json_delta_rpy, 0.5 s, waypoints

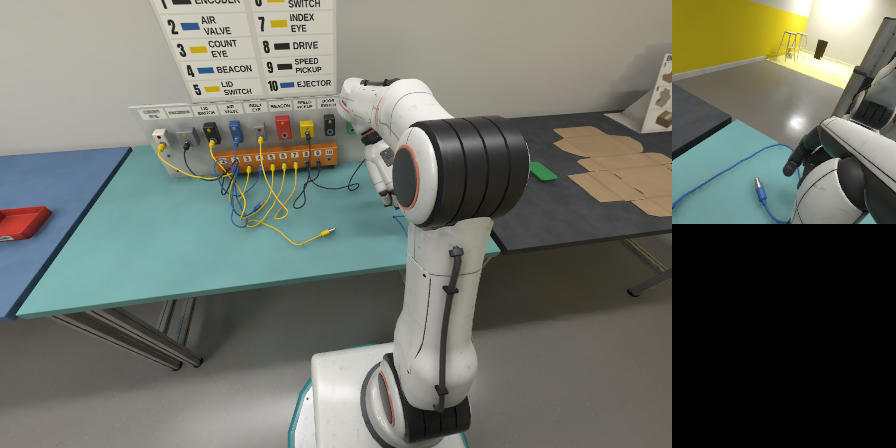R 499 -126 932, 8 -36 -93, -98 -21 0, 46, tips 22 18 177, 21 109 172, 9 62 105, -14 57 94, -30 56 85. Base. Head -8 49. Camera 19 146 1407, 65 -9 -75, -14 -99 0

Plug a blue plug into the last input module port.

{"arm": {"position": {"x": -11.8, "y": -36.8, "z": -30.8}, "rotation": {"roll": -0.1, "pitch": 0.1, "yaw": -15.4}, "grip": 0.18, "thumb": {"thumb_x": 1.5, "thumb_y": 15.5, "thumb_z": -20.7}, "index": {"index_x": 3.1, "index_y": -15.8, "index_z": -16.0}, "middle": {"middle_x": 0.0, "middle_y": -0.1, "middle_z": 0.0}, "ring": {"ring_x": 0.0, "ring_y": 0.0, "ring_z": -0.7}, "little": {"little_x": 0.1, "little_y": 0.0, "little_z": 0.0}}, "base": {"forward": 0.2, "left": 0.0, "turn_left": 0.0}, "head": {"pan": 0.1, "tilt": 0.0}}
